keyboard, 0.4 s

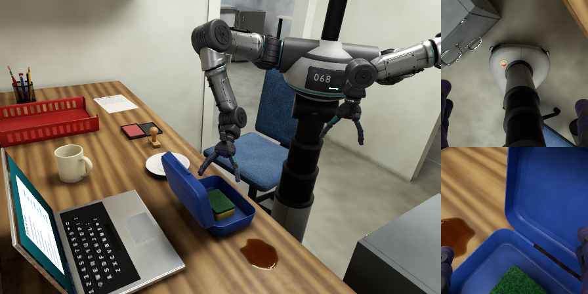R 30 455 686, -18 59 -79, -97 0 22, 83, tips 0 -50 96, 8 49 97, -8 49 97. L 348 354 747, 0 100 0, -98 0 20, 83, tips 0 50 96, 8 -49 97, -8 -49 97. Camera 1341, 4 48 88, 100 -7 0

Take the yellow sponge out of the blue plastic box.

R> f47 w23 i2 q27
